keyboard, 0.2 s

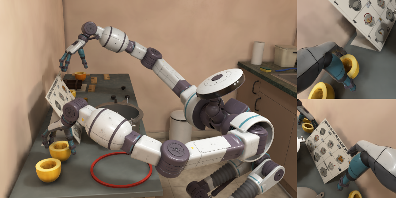R -428 451 1745, 0 100 0, -76 0 -65, 119, tips 21 -14 152, 30 130 154, 6 130 155. L -382 694 1206, 0 100 0, 91 0 -41, 119, tips 22 14 152, 34 -130 154, 9 -131 154. Base. Camera 762, 1 34 94, 100 -4 0

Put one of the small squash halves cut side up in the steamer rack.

L> x7 thumb 0 -9 1 index 0 7 1 middle 0 5 0
